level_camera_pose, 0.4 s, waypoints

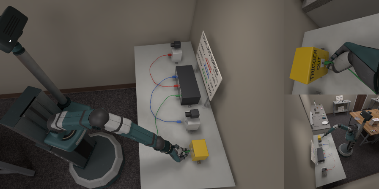R 205 1112 282, 81 43 40, 2 67 -74, 0, tips 14 36 124, 16 58 125, 7 45 63. Base. Camera 2024, -5 84 54, 100 6 0
R551778321581543540502567426000t500500500i500500500m500500500 B500500500

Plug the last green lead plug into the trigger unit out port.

R556778321581542540502567426000t506532485i507467482
